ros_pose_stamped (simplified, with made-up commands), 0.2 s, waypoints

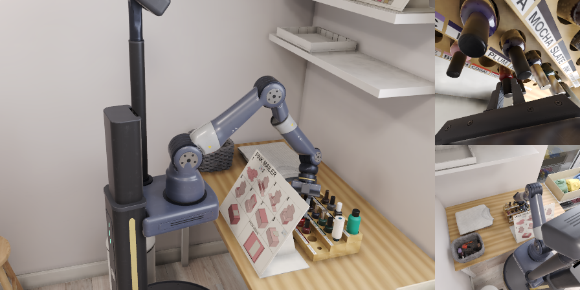R 466 -193 83, -35 -40 -85, 75 -66 0, 19. Base. Camera -482 -1271 1034, 42 80 -44, 89 -45 4
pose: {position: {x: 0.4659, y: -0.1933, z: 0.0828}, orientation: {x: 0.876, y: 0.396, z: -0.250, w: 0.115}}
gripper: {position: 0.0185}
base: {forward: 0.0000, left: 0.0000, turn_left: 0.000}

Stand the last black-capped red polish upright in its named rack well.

pose: {position: {x: 0.4662, y: -0.1925, z: 0.0778}, orientation: {x: 0.876, y: 0.396, z: -0.250, w: 0.115}}
gripper: {position: 0.0126}
base: {forward: 0.0001, left: 0.0000, turn_left: 0.000}
